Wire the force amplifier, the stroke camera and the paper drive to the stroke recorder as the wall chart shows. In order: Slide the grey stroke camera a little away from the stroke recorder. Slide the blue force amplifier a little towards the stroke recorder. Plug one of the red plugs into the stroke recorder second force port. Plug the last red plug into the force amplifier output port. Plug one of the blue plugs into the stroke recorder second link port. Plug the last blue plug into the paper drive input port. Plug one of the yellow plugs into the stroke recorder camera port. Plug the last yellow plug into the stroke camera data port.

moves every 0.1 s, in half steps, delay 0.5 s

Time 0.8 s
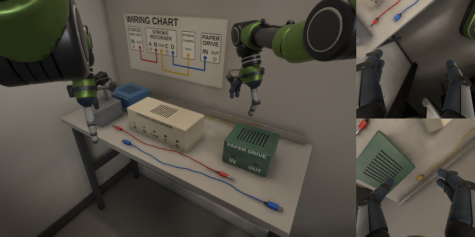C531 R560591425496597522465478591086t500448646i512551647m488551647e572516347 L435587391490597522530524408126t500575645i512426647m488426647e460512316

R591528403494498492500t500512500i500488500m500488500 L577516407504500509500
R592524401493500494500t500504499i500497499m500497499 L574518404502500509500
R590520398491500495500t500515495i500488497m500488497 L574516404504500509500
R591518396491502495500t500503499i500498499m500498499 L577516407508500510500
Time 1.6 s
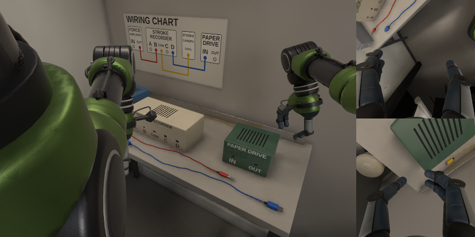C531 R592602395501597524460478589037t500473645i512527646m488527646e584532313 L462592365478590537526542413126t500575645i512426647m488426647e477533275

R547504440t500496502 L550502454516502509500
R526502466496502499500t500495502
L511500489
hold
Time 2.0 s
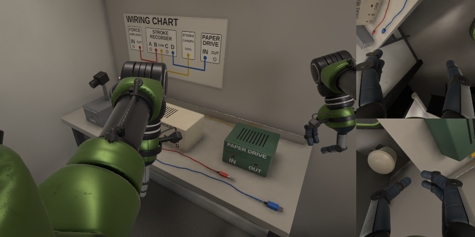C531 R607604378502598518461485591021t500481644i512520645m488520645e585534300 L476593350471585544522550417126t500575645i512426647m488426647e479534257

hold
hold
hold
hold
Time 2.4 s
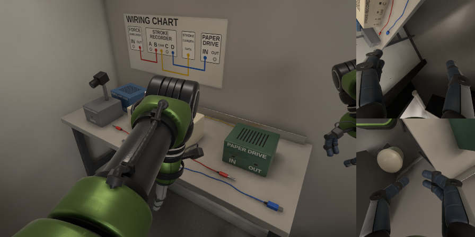C531 R614605368502599514462488592027t500478646i512522647m488522647e585534295 L483594343467579551519559421126t500575645i512426647m488426647e476533246

R501498496
L499500496
hold
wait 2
L501498498
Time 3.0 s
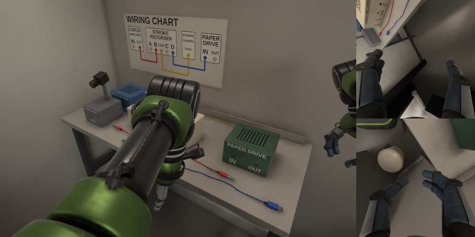C531 R615605368503599513463489592028t500477645i512522647m488522647e585534294 L484594343467579551519559421126t500575645i512426647m488426647e476533245

B502503498
B505507495
B509512491
B512516487
B515521483
B518525480
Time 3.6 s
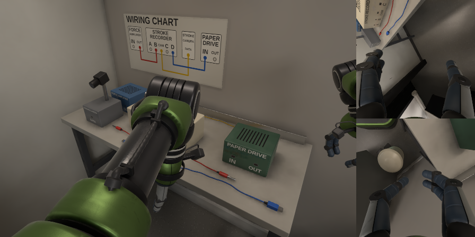C531 R615605368503599513463489592028t500477645i512522647m488522647e585534294 L484594343467579551519558421126t500575645i512426647m488426647e476533245

B522529477
B525533473
R498498500 B528536470
B531540468
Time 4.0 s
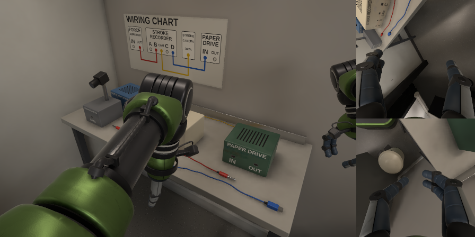C531 R613605367503599513465488593028t500477645i512522647m488522647e580534295 L481593346468579552517559421126t500575645i512426647m488426647e470533248

B533543465
B535546462
B538549460
B540552459
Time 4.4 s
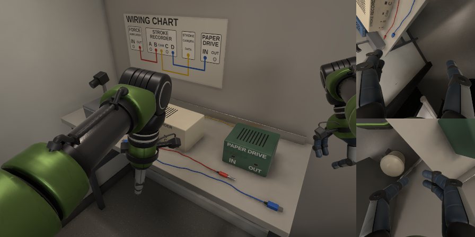C531 R604605367504599513473489595028t500477645i512522647m488522647e568534297 L471593356473579554510559420126t500575645i512426647m488426647e455533258

B541553457
B543555455
B544556453
B545557453
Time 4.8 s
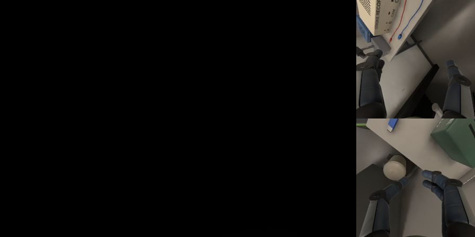C531 R595605367505599513482489598028t500477645i512522647m488522647e551534301 L461594369478579557503559419126t500575645i512426647m488426647e434533275

B546558452
B546559452
B546559452
B546558452
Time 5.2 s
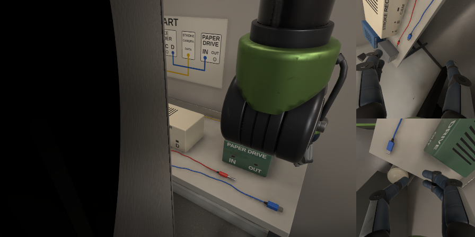C531 R580605370507599512496488599028t500477645i512522647m488522647e529534310 L448593391487579559491559419126t500575645i512426647m488426647e411533299

B546558452
B544557454
B543555455
B542553456
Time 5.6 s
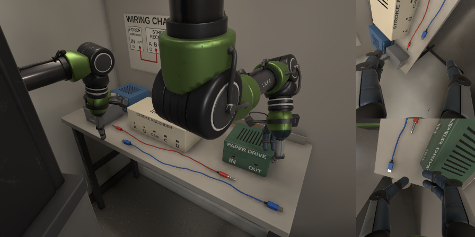C531 R566605374509599511510489599028t500477645i512522647m488522647e507534322 L438594414495579561480559422126t500575645i512426647m488426647e388533328

B541552457
B538550459
B536547462
B534544465
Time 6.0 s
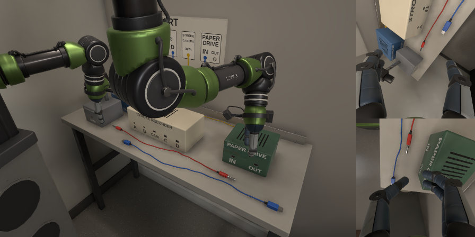C531 R553605381510599509524489596028t500477645i512522647m488522647e487534338 L432594439504580560469558425126t500575645i512426647m488426647e370533360

L500498496 B531541467
B528538469
B526534472
B523530476
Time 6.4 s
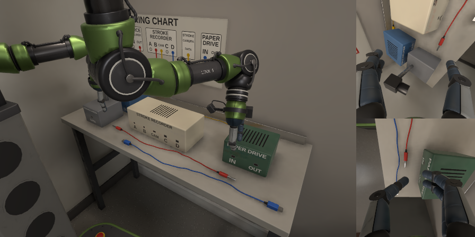C531 R542605388511599508536489592028t500477645i512522647m488522647e471534354 L430594461512580559459558430126t500575645i512426647m488426647e358533391

B520526479
B516522482
B513518486
B509513490
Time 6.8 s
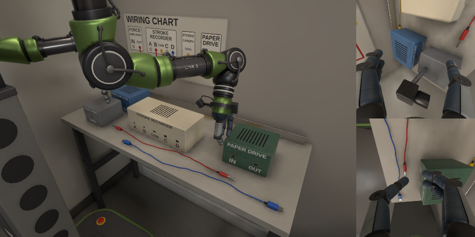C531 R534605395512599507545489588028t500477645i512522647m488522647e460534368 L430594478517580558453558434126t500575645i512426647m488426647e352533417

B506508493
B503504497
hold
hold
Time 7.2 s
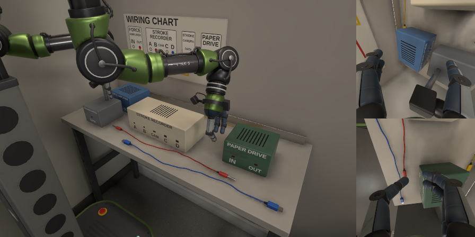C531 R531605399512599506550489586028t500477645i512522647m488522647e454534377 L431594487521580557449558437126t500575645i512426647m488426647e349533433

hold
hold
hold
L505514496
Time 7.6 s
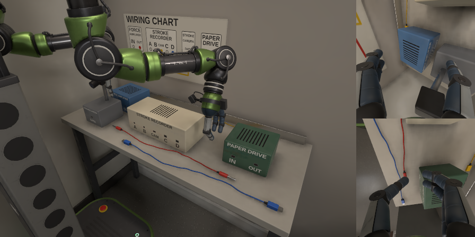C531 R529605400512599506552489585028t500477645i512522647m488522647e452534381 L431594491522580557448558438126t500575645i512426647m488426647e348533439

L511530491
L511552491
L505568493
L500580497
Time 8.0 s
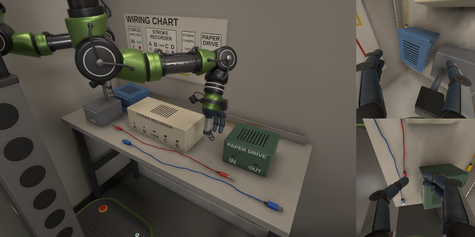C531 R529605400512599506552489585028t500477645i512522647m488522647e452534381 L431594491522579557448559438126t500575645i512426647m488426647e348533439

L496584498
L491576502
L487560506
L479538512
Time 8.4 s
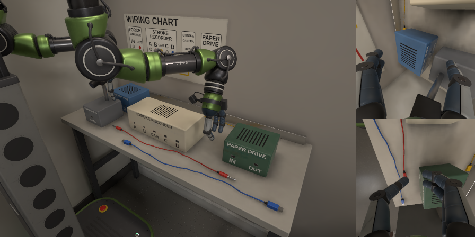C531 R529605400512599506552489585028t500477645i512522647m488522647e452534381 L433599490522579557448559438126t500575645i512426647m488426647e349534440

L471518518
L465506520
L457504526
L450504530
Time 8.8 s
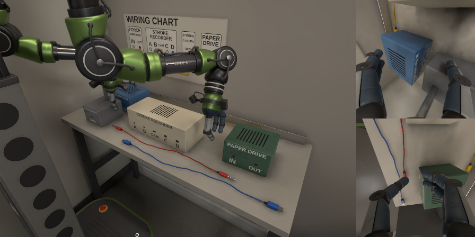C531 R529605400512599506552489585028t500477645i512522647m488522647e452534381 L433613490522579557448559438126t500575645i512426647m488426647e352534441

L445506531
L447506527
L452504520505506509500t500505498
L460504511t500508497
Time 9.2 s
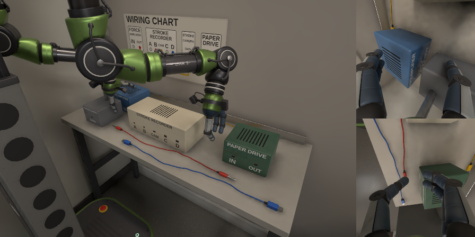C531 R530605400512599506552489585028t500477645i512522647m488522647e452534381 L431615492523580556450559436126t500575645i512426647m488426647e351534440

Lt500510496
Lt500511495
Lt500512495
Lt500513494
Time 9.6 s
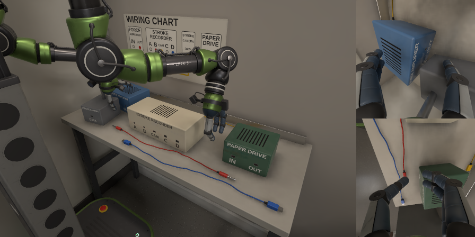C531 R530605400512599506552489585028t500477645i512522647m488522647e452534381 L426615497523579556453560435126t500569648i512426647m488426647e349533438

L479504496t500513494
Lt500513494
Lt500513494
Lt500513494
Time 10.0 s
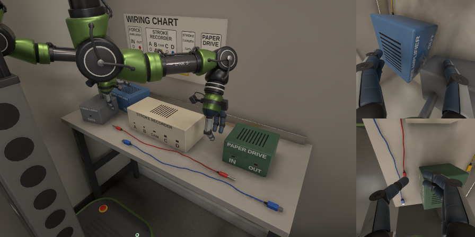C531 R529605400512599506552489585028t500477645i512522647m488522647e452534381 L424615499522579557452560436126t500570648i512426647m488426647e349533437

R501498489 L485504494t500513494
R509496470498502501500 L491504492t500512494
R518494452497502505500 L499490488t500511494
R524492443496504511500 L504468486
R527492441494506515500 L510434487501506507500
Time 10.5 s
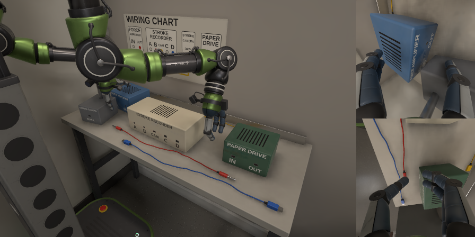C531 R529605400512599506552489585028t500477645i512522647m488522647e452534381 L424615499522579557451560437126t500573646i512426647m488426647e349533437

R529494439492508516500 L510398490499510508500t500502499
R526494449493506513500 L509376495497516512500t500498501
L504368499496524521500t500492504
R506498485 L515374506497532522500t500491504
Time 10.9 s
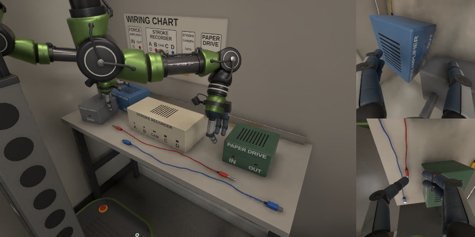C531 R531605396511599505552490585028t500477645i512522647m488522647e453534381 L424616498522579557451560437126t500579644i512426647m488426647e349533437

L532384518502536516500
L546398533508540507500t500496502
L552410546514544502500
L543422555515544503500
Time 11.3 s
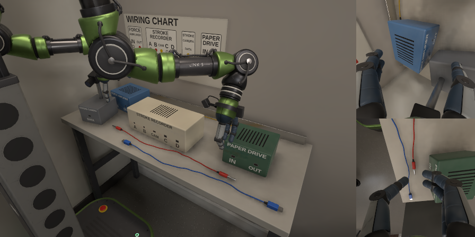C531 R535604387503600502556497583028t500477645i512522647m488522647e460534382 L426602496521580556445557439126t500584641i512426647m488426647e347533437

L527436560516544508500
L511448565514542514500
L492462567513542523500
L473474569509538528500
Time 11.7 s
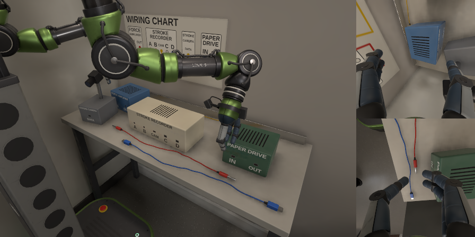C531 R536604385501600501556499583028t500477645i512522647m488522647e462534383 L432581500526582552428552454126t500575645i512426647m488426647e352534440

L456486567506536533500
L447494565500532536500
L439500561494530538500
L435506556490528539500
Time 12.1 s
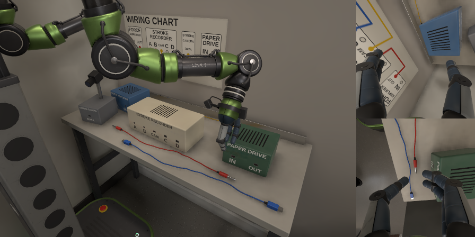C531 R536604385501600501556499583028t500477645i512522647m488522647e462534383 L437570510535579550417551478126t500575645i512426647m488426647e358534443

L430512550485526540500
L430520540481524538500
L431528532477522536500
L435536524475522533500
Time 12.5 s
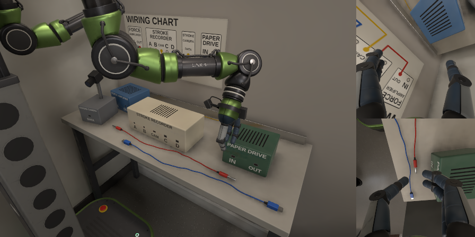C531 R536604385501600501556499583028t500477645i512522647m488522647e462534383 L430568521530584545406535498126t500575645i512426647m488426647e362534445

L443546522474526528500
L451556526476530524500
L462566533480536520500
L470574536484542518500
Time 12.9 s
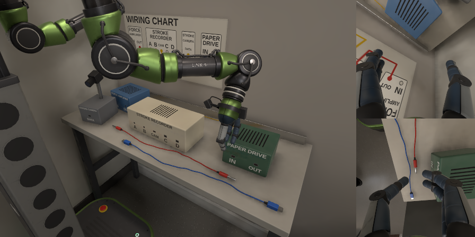C531 R536604385501600501556499583028t500477645i512522647m488522647e462534383 L419571529517593533402514511126t500575645i512426647m488426647e366534449

L476580537486544514500
L477584536484544512500
L478584537485544510500
L479580535486542508500
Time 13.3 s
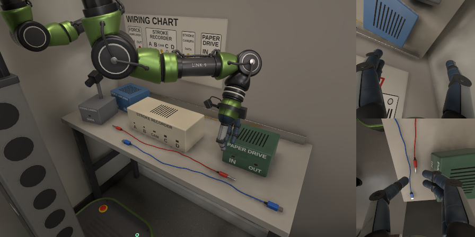C531 R536604385501600501556499583028t500477645i512522647m488522647e462534383 L411577532506598519403502523126t500575645i512426647m488426647e368534453

L482568529488538507500
L486550521491528505500
L491528512
hold
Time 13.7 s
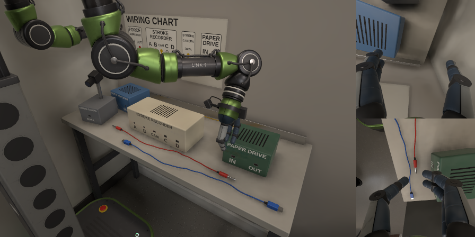C531 R536604385501600501556499583028t500477645i512522647m488522647e462534383 L406592539500600507413496548126t500575645i512426647m488426647e370533456

hold
hold
L492508493501496494500
L487522493501492492500
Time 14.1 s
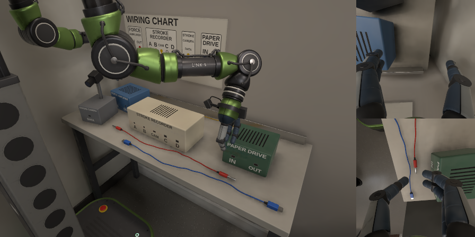C531 R536604385501600501556499583028t500477645i512522647m488522647e462534383 L403603544496600500424497565126t500575645i512426647m488426647e372532461

L487544493
L492564496
L496576498
L500582500
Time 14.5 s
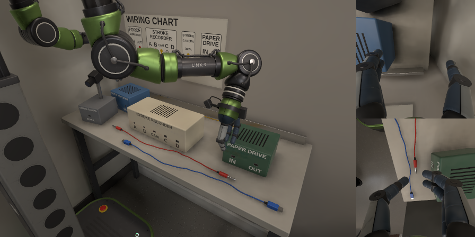C531 R536604385501600501556499583028t500477645i512522647m488522647e462534383 L403604544496600500425497566126t500575645i512426647m488426647e372532461

L502578496
L505570493
L512546486502500499500
L521524481
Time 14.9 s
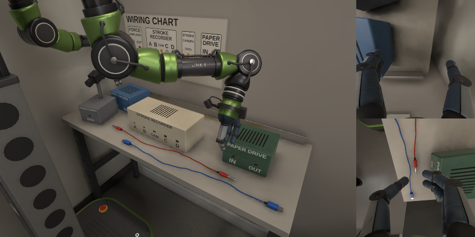C531 R536604385501600501556499583028t500477645i512522647m488522647e462534383 L402612543500600500423500564126t500575645i512426647m488426647e371532461

L529508475
L532502470i500495498
L535502467i500490496m500490496
L538502465i500485495m500485495
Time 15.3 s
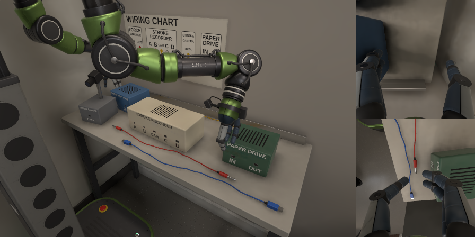C531 R536604385501600501556499583028t500477645i512522647m488522647e462534383 L402623543500600500423500564126t500575645i512426647m488426647e374531466

L538502465i500481493m500481493
L534498468i500479492m500479492
L527498476i500478491m500478491
Li500476490m500477490
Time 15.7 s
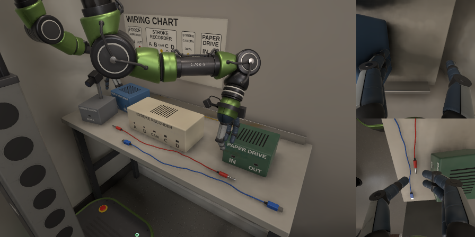C531 R536604386501600501556499583028t500477645i512522647m488522647e462534383 L405626541501600501423500563120t500575645i512438651m488438651e375530466

Li500477489m500477489
Li500477489m500477489
Li500478489m500478489
R500500497 Li500479490m500479490
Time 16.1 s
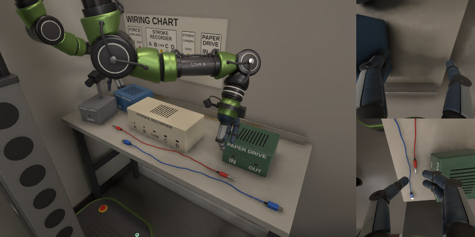C531 R536604386501600500556499583028t500477645i512522647m488522647e462534383 L410627537500600501423500564122t500575645i512436650m488436650e376531465

Li500481490
hold
hold
Li500486492m500486492
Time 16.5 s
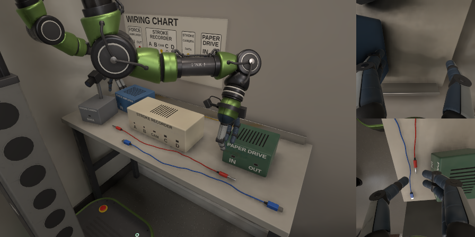C531 R536604385501600501556499583028t500477645i512522647m488522647e462534383 L411627536499600501423499564126t500575645i512429648m488429647e377531464

Li500488493m500488493
Li500489494m500489493
R500514497 L503494498i500489495m500489494
R500536497498502501500 L497494502i500490495m500490495
